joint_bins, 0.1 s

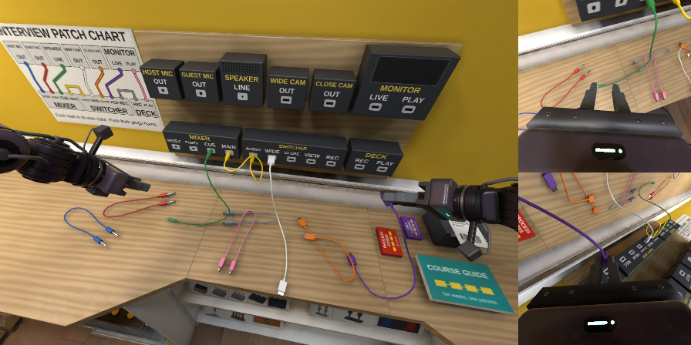R joints -49 67 56 124 -55 13 117, 455 -327 250, 60 52 -61, -6 79 62, 11. L joints 80 76 -75 108 -61 1 87, 550 293 227, 47 -32 -82, -57 -82 0, 28. Torso joints 744. Base. Head -2 44. Camera 136 -4 659, 72 -3 -70, -4 -100 0

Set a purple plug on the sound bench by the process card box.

133 130 119 128 129 114 121 0 128 128 128 128 128 128 128 65 128 128 128 128 128 128
